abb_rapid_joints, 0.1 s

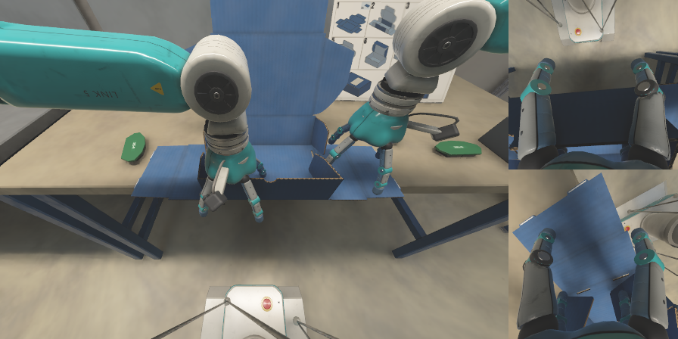R joints 62 49 -85 106 70 -70 -35, 395 -208 840, 0 0 -100, -30 95 -1, 126, tips 0 -72 124, 73 0 123, 0 70 123, -73 0 123. L joints 55 20 -78 96 -122 85 -146, 339 38 813, -2 0 -100, -63 78 1, 126, tips 0 72 123, 73 0 123, 0 -73 123, -73 0 123. Torso joints 515. Base. Head 0 50. Camera 152 0 1105, 64 0 -77, 0 -100 0
T_ROB_R: MoveAbsJ [62.5,49.5,-85.3,105.7,69.5,-70.1,-35.2], vmax, fine, tool0;
T_ROB_R: g_MoveTo 126.1;
T_ROB_R: Set_thumb [0.0,-72.3,123.5];
T_ROB_R: Set_index [72.6,0.0,123.3];
T_ROB_R: Set_middle [0.0,70.5,123.4];
T_ROB_R: Set_ring [-72.8,0.0,123.2];
T_ROB_L: MoveAbsJ [55.1,20.3,-77.5,96.1,-122.3,84.7,-145.6], vmax, fine, tool0;
T_ROB_L: g_MoveTo 126.1;
T_ROB_L: Set_thumb [0.0,72.4,123.1];
T_ROB_L: Set_index [73.0,0.0,122.9];
T_ROB_L: Set_middle [0.0,-72.6,123.4];
T_ROB_L: Set_ring [-73.0,0.0,122.8];
Set_torso [515.3];
Set_base [0.0,0.0,0.0];
Set_head [0.0,50.1];

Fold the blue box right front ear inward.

T_ROB_R: MoveAbsJ [62.2,47.5,-84.9,106.5,68.4,-71.5,-28.7], vmax, fine, tool0;
T_ROB_R: g_MoveTo 125.8;
T_ROB_R: Set_thumb [0.0,-72.2,123.6];
T_ROB_R: Set_index [71.9,0.0,123.2];
T_ROB_R: Set_middle [0.0,72.7,122.5];
T_ROB_R: Set_ring [-72.8,0.0,122.8];
T_ROB_L: MoveAbsJ [54.6,20.1,-77.5,94.0,-120.8,84.0,-147.8], vmax, fine, tool0;
T_ROB_L: g_MoveTo 116.8;
T_ROB_L: Set_thumb [0.0,72.5,123.1];
T_ROB_L: Set_index [72.4,0.0,122.4];
T_ROB_L: Set_middle [0.0,-65.4,125.6];
T_ROB_L: Set_ring [-68.9,0.0,124.3];
